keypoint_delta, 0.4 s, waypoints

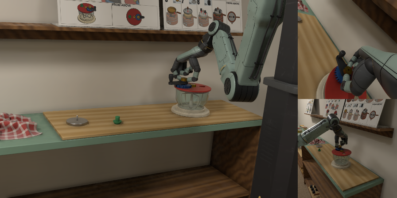R 179 333 1602, 0 100 0, -81 0 58, 12, tips 22 34 129, 23 79 131, 7 52 90, -13 48 80. Camera 1303, 2 25 97, 100 -7 0

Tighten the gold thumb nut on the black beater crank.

R501499498479501501519500502t501506498i501491497m501500493r500500494
